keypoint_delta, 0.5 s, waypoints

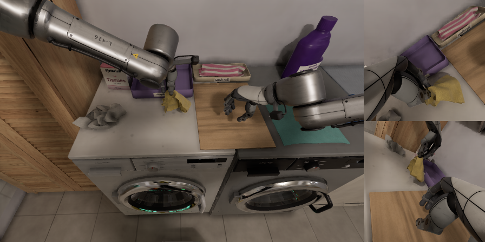R 186 457 426, -11 99 10, -71 -15 69, 29, tips 15 28 134, 25 73 135, 6 74 135, -11 74 131. L -42 417 510, 1 100 -10, 8 -10 -99, 0, tips 18 -44 133, 25 -60 135, 7 -60 136, -11 -55 132. Base. Head 0 49. Camera 549, 0 75 66, 100 0 0

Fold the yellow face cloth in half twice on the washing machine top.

R500500500503500497497499503t500500500i500500500m500500500r500500500 L484528483499502511500500511t501485494i498511496m500506498r500500500 B500500500
